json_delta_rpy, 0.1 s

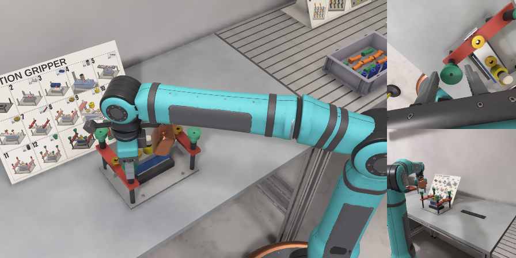R 468 369 166, 0 0 -100, 88 -47 0, 50. Base. Camera -172 696 1031, 54 -45 -72, -60 -80 4

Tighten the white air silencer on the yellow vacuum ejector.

{"arm": {"position": {"x": 0.9, "y": -4.8, "z": 16.1}}}
